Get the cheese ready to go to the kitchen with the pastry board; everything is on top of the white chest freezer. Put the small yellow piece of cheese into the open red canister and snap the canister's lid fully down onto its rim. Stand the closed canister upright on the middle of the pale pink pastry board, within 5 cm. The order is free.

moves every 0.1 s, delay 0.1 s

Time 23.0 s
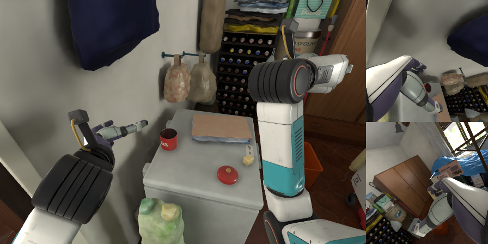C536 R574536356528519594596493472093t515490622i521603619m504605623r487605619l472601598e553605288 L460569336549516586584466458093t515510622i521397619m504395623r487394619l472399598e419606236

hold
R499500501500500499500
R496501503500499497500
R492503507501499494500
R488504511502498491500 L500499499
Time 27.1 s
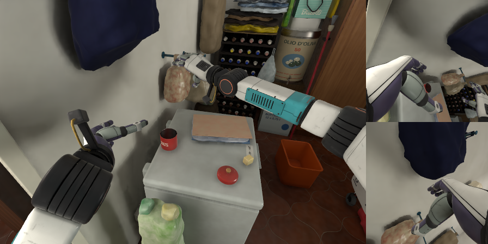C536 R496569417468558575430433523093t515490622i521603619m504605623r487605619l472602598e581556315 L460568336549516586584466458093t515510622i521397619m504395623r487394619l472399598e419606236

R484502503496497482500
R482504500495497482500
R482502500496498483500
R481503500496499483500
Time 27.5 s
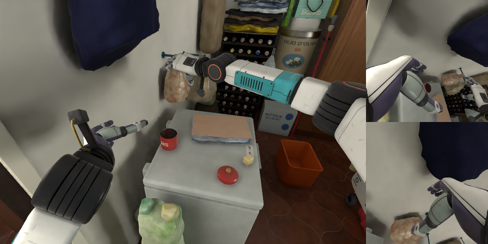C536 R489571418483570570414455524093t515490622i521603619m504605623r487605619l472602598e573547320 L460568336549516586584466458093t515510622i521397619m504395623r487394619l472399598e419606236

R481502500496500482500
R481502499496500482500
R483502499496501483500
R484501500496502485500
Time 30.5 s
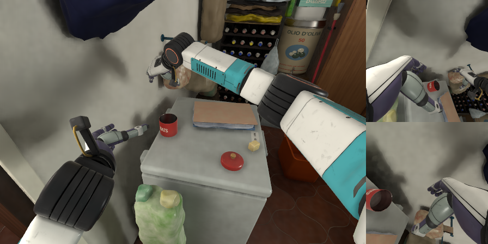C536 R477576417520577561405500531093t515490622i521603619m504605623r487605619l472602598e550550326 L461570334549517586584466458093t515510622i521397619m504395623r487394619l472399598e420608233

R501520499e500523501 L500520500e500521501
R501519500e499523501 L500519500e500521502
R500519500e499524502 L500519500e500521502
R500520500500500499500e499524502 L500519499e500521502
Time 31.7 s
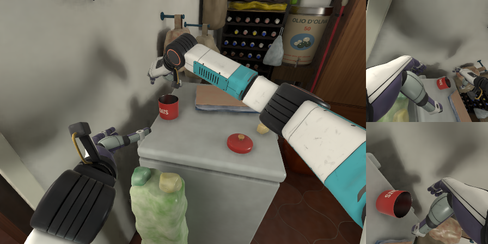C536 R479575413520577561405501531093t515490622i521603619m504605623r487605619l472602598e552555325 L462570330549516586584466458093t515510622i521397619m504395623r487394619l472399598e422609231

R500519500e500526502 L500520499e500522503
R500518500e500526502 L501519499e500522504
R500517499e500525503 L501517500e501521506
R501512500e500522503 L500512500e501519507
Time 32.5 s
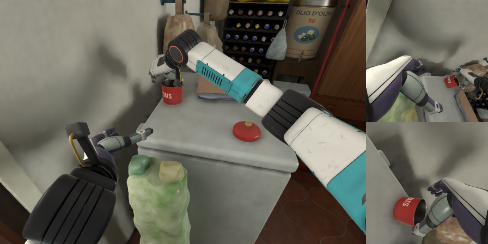C536 R481572409520576561405500531093t515490622i521603619m504605623r487605619l472602598e553556323 L464567327549516586584466458093t515510622i521397619m504395623r487394619l472399598e424608231

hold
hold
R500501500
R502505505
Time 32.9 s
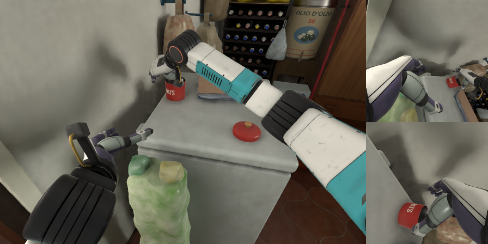C536 R481573409520577561405500531093t515490622i521603619m504605623r487605619l472602598e553556323 L464568327549516586584466458093t515510622i521397619m504395623r487394619l472399598e424608231

R504510511
R507515517
R508518521
R509520523
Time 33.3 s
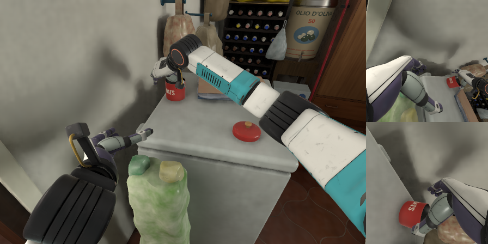C536 R483578415521577561405501531093t515490622i521603619m504605623r487605619l472602598e550557323 L464568327549517586584466458093t515510622i521397619m504395623r487394619l472399598e424608231

R509519522
R508516519
R506513515
R504509510
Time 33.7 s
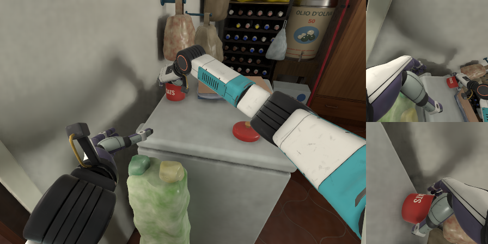C536 R487586424520577561405501531093t515490622i521603619m504605623r487605619l472602598e545557324 L464568327549517586584466458093t515510622i521397619m504395623r487394619l472399598e424608231

R502504506
R501501502
hold
R501500500
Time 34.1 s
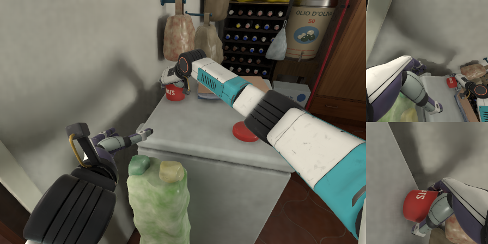C536 R488588427520577561405501531093t515490622i521603619m504605623r487606619l472602598e544557324 L464568327549516586584466458093t515510622i521397619m504395623r487394619l472399598e424608231

hold
Rt500502500i500499501m500498500l500499501
Rt500505500i500496501m500495500l500497502
Rt500508500i500493502m500492500l500494503
Rt500510500i500491503m500490500l500493504
Rt500504500m500495500l500498501
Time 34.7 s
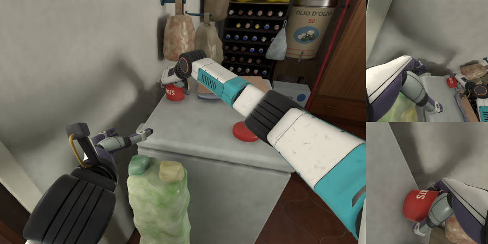C536 R488588427520577561405501531086t515497622i521598621m504598623r487606619l472597601e544557324 L464568327549516586584466458093t515510622i521397619m504395623r487394619l472399598e424608231

Rt500504500i500504499m500495500l500499501
Rt500511500i500498500m500498500r500498501l501498501
Rt501524499i500491501m500495500r500497501
Rt502533497i499485502m500491500r500496501
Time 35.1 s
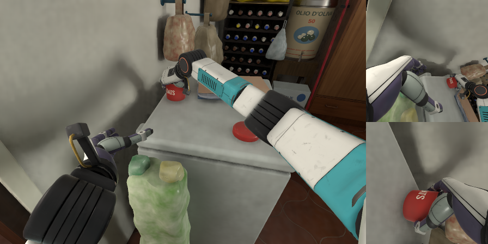C536 R488588427521577561405501531080t515501622i521596621m504596623r487605620l472594602e544557324 L464568327549517586584466458093t515510622i521397619m504395623r487394619l472399598e424608231

Rt501527498i499489502
R499498500t500519500i499493502m500494501r500498501
R499491500t500512500i500496501m500496500r500499500
R502482500500501501500t500514500i500495501m501494500r501499500
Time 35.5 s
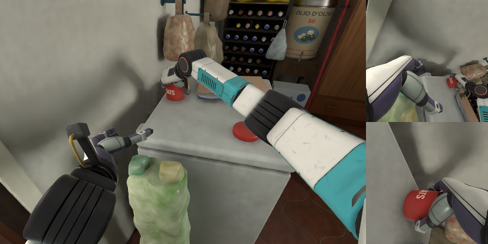C536 R487587427521577561405501531079t516502622i521596621m504596623r487604620l472593603e544556324 L464568327549517586584466458093t515510622i521397619m504395623r487394619l472399598e424608231

R514476502501502501500t499524499i499490502m501492500r501498501l500499500
R526476505500503500500t500528498i499487502m500491500r500498501
R537481508500505500500t500530497i499486502m500490500l499500500
R542487509500506501500l500504499
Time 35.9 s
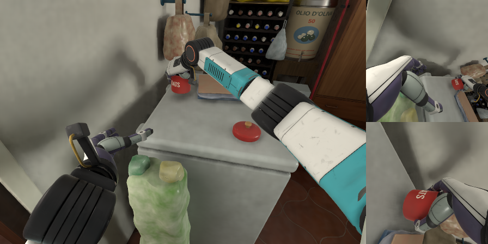C536 R498577429523577560407500536078t516502622i521595622m504595623r487604620l472592603e550553324 L464568327549516586584466458093t515510622i521397619m504395623r487394619l472399598e424608231

R547493509499507500500t499530497r501497501
R549495510499507500500l500501499
R549497510500507500500
R550498511500507500500l500501500
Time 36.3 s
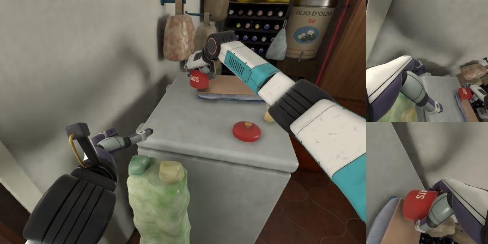C536 R519576433529577556411500546078t516502623i521595622m504595623r487604620l472595602e558551323 L464568327549516586584466458093t515510622i521397619m504395623r487394619l472399598e424608231

R551499511500507500500l500505498
R550499510500507500500
R546499509500506500500m501490500l500501500
R540498509500506500500
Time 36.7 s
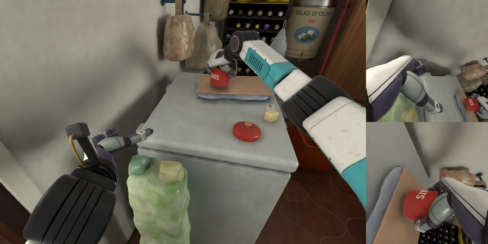C536 R541576438534578553416500554078t516502623i521595622m504595623r487604620l472599600e562548323 L464568327549517586584466458093t515510622i521397619m504395623r487394619l472399598e424608231

R532498507500505500500t498529497i499488502
R524498505500503500500
R516499503500502500500t498527497m500491500l500499501
R509499501500502500500t499526498i499490502r501498501
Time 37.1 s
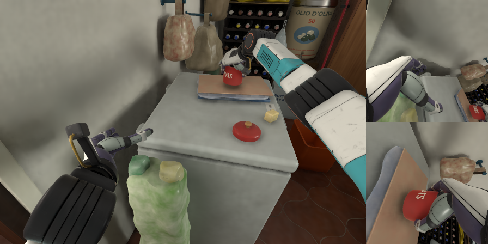C536 R553576440536578551419500559078t515502623i521595622m504595623r487604620l472598601e562545323 L464568327549517586584466458093t515510622i521397619m504395623r487394619l472399598e424608231

R504499500t499524498i499491501m500492500
R502499500t499523498i499492501m501493500l500499500
Rt499522498
Rt499521499i499493501l500501500
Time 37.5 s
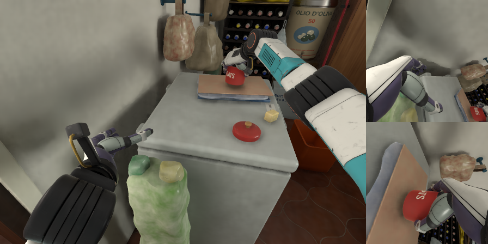C536 R554576440537578550420500560079t515501622i521595622m504595623r488606620l472596601e562545323 L464568327549517586584466458093t515510622i521397619m504395623r487394619l472399598e424608231

Rm500494500l500504498
hold
R500498499t500526498i499491501m500492500r501496501l501500500
Rt499519499i499495501m500495500r501498501l500499500
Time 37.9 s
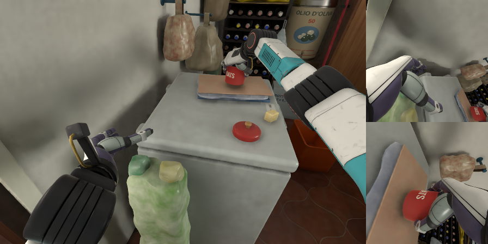C536 R554575440537578550420500560078t515502622i521595621m504595623r488605620l472599600e562545323 L464568327549517586584466458093t515510622i521397619m504395623r487394619l472399598e424608231

Rt499513500i499497501m500496500
Rt499509500i500498500m500497500r500499500l500501499
Rt499511500i500496501m500495500r501496501l500503499
Rt499522499i499491502m500493500r501495501
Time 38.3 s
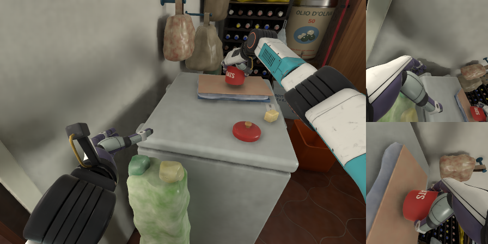C536 R554575440537578550420500560080t515501622i522596621m504596623r488606620l472600599e562545323 L464568327549517586584466458093t515510622i521397619m504395623r487394619l472399598e424608231

R500502499t500531497i499487502m500490500r501495501l500501500
R500507499i499487502r500498501
R500510500t501532496i499485502m501487500r500498500l500499501
R500509500
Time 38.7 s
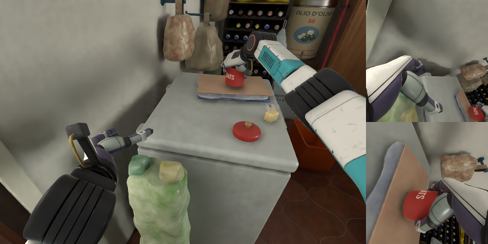C536 R554579440537578550420500560078t515502622i521595622m504595623r488604620l472600599e562546323 L464568327549517586584466458093t515510622i521397619m504395623r487394619l472399598e424608231

R499506499t501531496m501488500r500498501l500499501
R500504499t501528497i499487502r500499500
R500502500t501525498i499489502m500489500r500499500
Rt500521498i499491501m500491500r500499500l500499500
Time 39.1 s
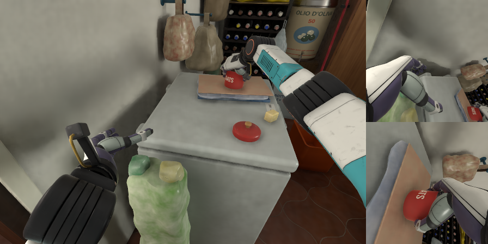C536 R554581440537578550420500560078t515502622i521595622m504596623r488603620l472599600e562547323 L464568327549516586584466458093t515510622i521397619m504395623r487394619l472399598e424608231

R501501500t500518499i499492501m500493500
Rt501516499i499494501l500501499
Rt501514499m501492500l500503499
R501501500t500507500i500497501m500496500l500501500
Rt500500501i500499500m500499500l500498501
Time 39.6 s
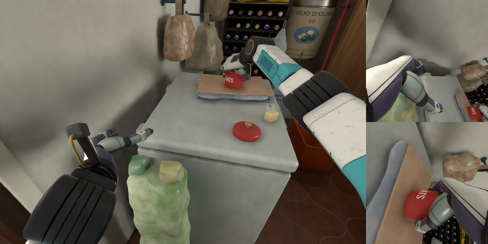C536 R554581440537578550420500560079t514502622i521596621m504596623r488604620l472601599e562547323 L464568327549516586584466458093t515510622i521397619m504395623r487394619l472399598e424608231

Rt500499500i500499500m500501500r500501500l500499501
Ri500501500l500499500
Rt501500500m500501500
Ri500501500m500501500
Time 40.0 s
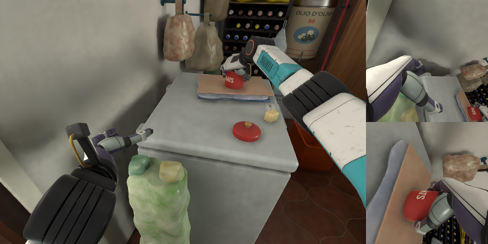C536 R554581440537578550420500560083t514500622i521598621m504598623r487606619l472599600e562547323 L464568327549516586584466458093t515510622i521397619m504395623r487394619l472399598e424608231

Rt500495500i500504499m500505500
Rt500491500i500507498m500508500l500501500
Rt500491500m500506500
Ri500502499l500501500
Rt501498500l500502499
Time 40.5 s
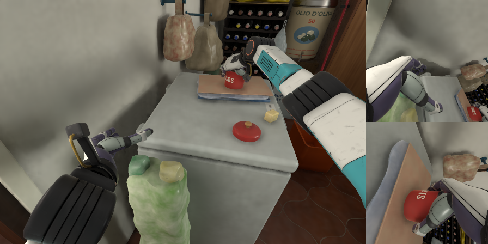C536 R554581440537578550420500560093t514490622i522604619m504605623r487606619l472600600e562547323 L464568327549516586584466458093t515510622i521397619m504395623r487394619l472399598e424608231

Rt501500500
R500495499
R499488498
R498477496e510493497
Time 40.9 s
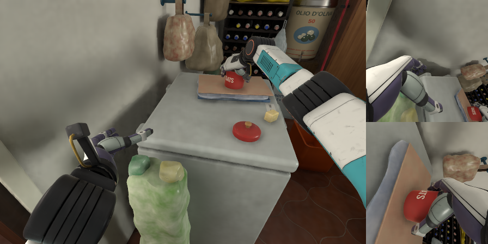C536 R554580440537578550420500560093t515490622i522603619m504605623r487605619l472601599e562547323 L464568327549517586584466458093t515510622i521397619m504395623r487394619l472399598e424608231

R498468492
R500464487500501500500
R502465481500503501500
R506471473499505501500
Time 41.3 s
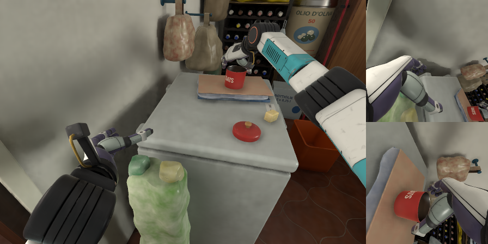C536 R554566436538578550420500561093t515490622i522603619m504605623r487605620l472601599e571544321 L464568327549516586584466458093t515510622i521397619m504395623r487394619l472399598e424608231

R510480465499507501500
R513491460499508502500
R515502458498509502500
R517510457498509502500
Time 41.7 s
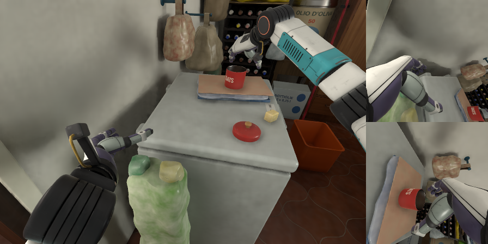C536 R558559420541579545428499569093t515490622i522603619m504605623r487605620l472601599e589547311 L464568327549516586584466458093t515510622i521397619m504395623r487394619l472399598e424608231

R518515457498509502500e540495469
R518518457497509502500e538490467
R517520458497509502500e532487470
R517522460498509501500e530483468
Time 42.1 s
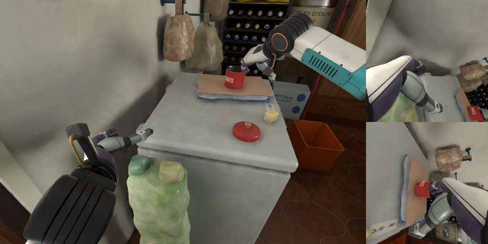C536 R566566401545581537438499578093t515490622i522603619m504605623r487605620l472601599e605543297 L464568327549516586584466458093t515510622i521397619m504395623r487394619l472399598e424608231

R517522462498509501500
R514522466498508502500
R511520474498506501500
R507518482498504501500
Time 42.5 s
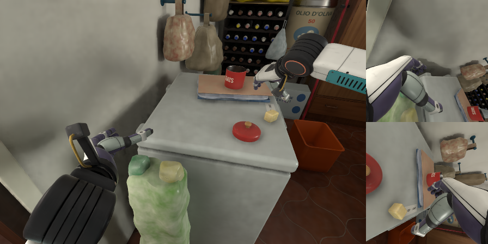C536 R572576385548583530448499585093t515490622i522603619m504605623r487605620l472601599e614534285 L464568327549516586584466458093t515510622i521397619m504395623r487394619l472399598e424608231

R504514491
R502510496
R500507499500500500500
R500505500
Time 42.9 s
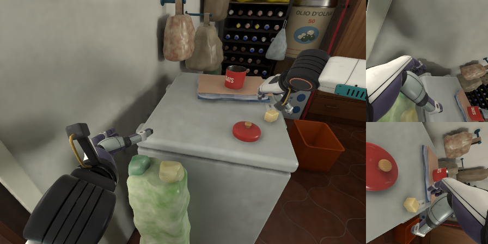C536 R574582381548583528450500587093t515490622i522603619m504605623r487605620l472601599e615533283 L464568327549517586584466458093t515510622i521397619m504395623r487394619l472399598e424608231

hold
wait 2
Ri499500500m500499500
Ri498500500m500486501r500494502l500499501
Ri496500500m501461494r500469502l501484506
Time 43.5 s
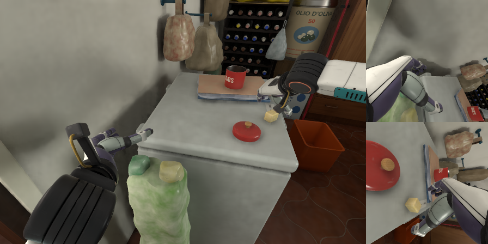C536 R574583381548583528450500587093t515490622i521603619m504604623r488605620l472601599e615533284 L464568327549516586584466458093t515510622i521397619m504395623r487394619l472399598e424608231

Ri496500500m502442475r502440484l505457503
Ri496500500m502451466r503438461l508441484
Ri498500500m502475477l508452471
Rm501493491r501488478l504477473
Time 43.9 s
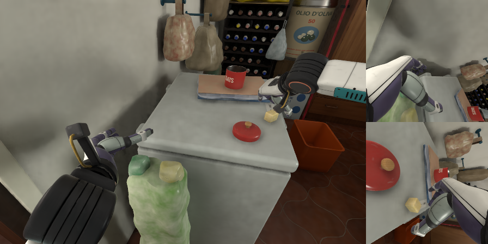C536 R574583381548583528450500587068t515490622i516604619m506542596r489537596l478547595e615533284 L464568327549516586584466458093t515510622i521397619m504395623r487394619l472399598e424608231

Rm500497493r501498491l503493487
Rr501499495
R501503500t500504500i500497501r501499495l502499495
R502509501500501500500t500507500i500494502
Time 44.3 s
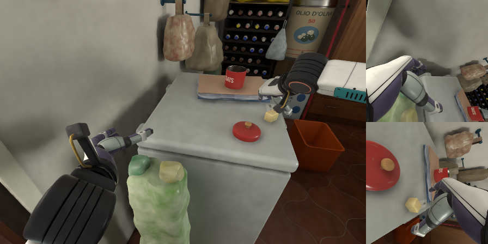C536 R574583381548583528450500587065t515490622i516603619m506537587r491532581l481533575e615533284 L464568327549516586584466458093t515510622i521397619m504395623r487394619l472399598e424608231

R503515503t500510500i500491503
R503517503500501500500t500510500i500490503
R503514503t500510500i500490502
R502510502t499511500i499490502
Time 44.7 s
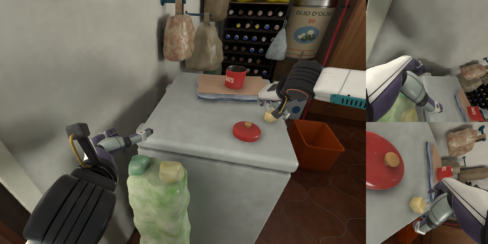C536 R575589382548583527452500587048t515502622i516593622m506537587r492531578l481533571e614535285 L464568327549517586584466458093t515510622i521397619m504395623r487394619l472399598e424608231

R501506501t499510500i499490501
Rt500508500i499490501
Rt501506500i500494500
Rt500504500i500497500
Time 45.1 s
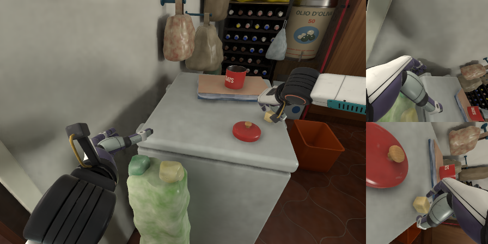C536 R576592383548583527452500587030t515513622i515580623m506537587r492531578l481533571e614536285 L464568327549517586584466458093t515510622i521397619m504395623r487394619l472399598e424608231

Rt500505500i500501500
Rt500499500i500501500
Rt500501500i500499500
Rt500501500i500500499
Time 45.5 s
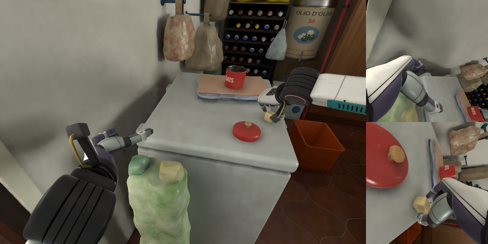C536 R576592383548583527452500587026t515517622i515579623m506537587r492531578l481533571e614536285 L464568327549516586584466458093t515510622i521397619m504395623r487394619l472399598e424608231

Rt500502500
Ri500498500
Rt500502499i500495500m500499500
Rt500499499i500497500
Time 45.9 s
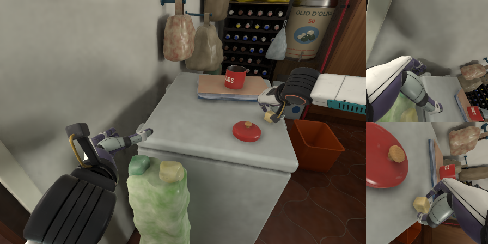C536 R576592383549583527452500587023t515519622i515577623m506537587r492531578l481533571e614536285 L464568327549516586584466458093t515510622i521397619m504395623r487394619l472399598e424608231

Rt500502500i500495500
Rt500505500i500493500
Rt500509500i500492500
Rt500504500i500497500
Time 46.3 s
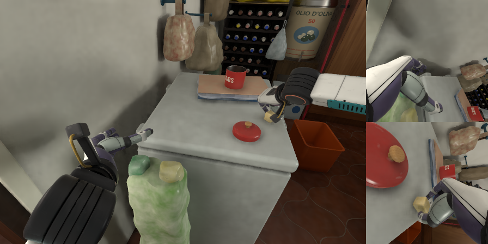C536 R576592383549583527452500587014t515524622i516569623m506536587r492531578l481533571e614536285 L464568327549516586584466458093t515510622i521397619m504395623r487394619l472399598e424608231

Rt500503500i500497500
hold
Rt501507498i501492499m501499497r500499497l501499498
Rt501513496i501487497m501498496r500499496l502499496
Rt501514496i502486497m500498496r500499496
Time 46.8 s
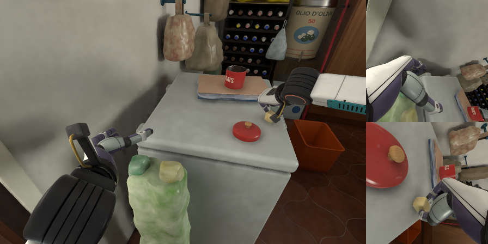C536 R576592383549583527452500587010t515526622i515566623m507535584r492531576l482532569e614536285 L464568327549517586584466458093t515510622i521397619m504395623r487394619l472399598e424608231

Rt501515496i502485497m500498496r500499496l502500496
Rm500498496r500499496l502499496
R500495500m500499496r500499496l501499496
R500488500m500499496r500499496l501499496
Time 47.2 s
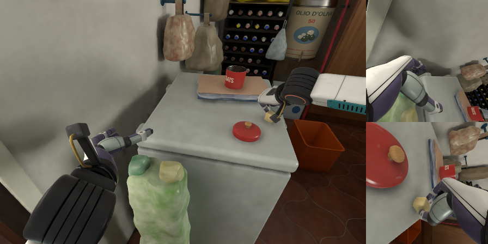C536 R576591383549583527452500587008t515526622i516566623m507533579r492529572l483531563e614536285 L464568327549517586584466458093t515510622i521397619m504395623r487394619l472399598e424608231

R499479504t501513496i502488497m500499496r500499496l501500496
R496471512501500499500t501511497i501490498m500499496r500499496l501500496
R492469521501500498500t501510497i501491498m500499496r500499496
R489471529501499498500t501514496i501486497m500500497r500500496l500500498
